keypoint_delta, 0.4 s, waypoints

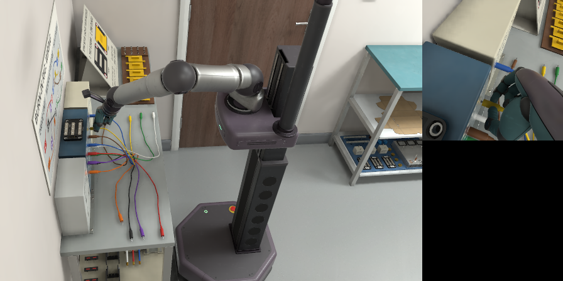R -334 1167 1254, -34 89 -31, -17 26 95, 0, tips 15 35 106, 18 55 109, 6 45 63, -10 43 56, -22 41 51. Base. Camera 1295, 7 68 73, 99 -11 0

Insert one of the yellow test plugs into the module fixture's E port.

R495500499498501503500498495t505516491i504483488m500500500r500500500l501500500 B500500500
